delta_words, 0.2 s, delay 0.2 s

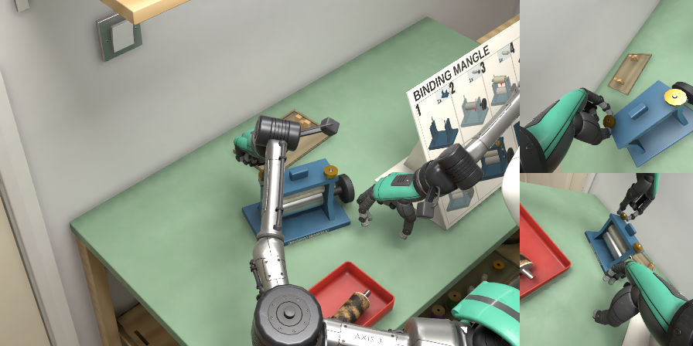R 246 1084 963, 0 100 0, -86 0 50, 59, tips 15 10 124, 24 84 126, 6 84 125, -10 40 66, -21 39 60. L 17 1013 1031, 0 100 0, 29 0 -96, 7, tips 5 -31 124, 24 -62 125, 6 -44 69, -10 -41 62, -22 -40 56. Base. Camera 1967, 0 70 71, 100 -1 0

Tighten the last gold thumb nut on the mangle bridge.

R right 0 open 1t500501500i500499500m500499500r500500500l500500500 L down 1 close 5t492498500i507502500m500500499r500500500l501500501 B500500500
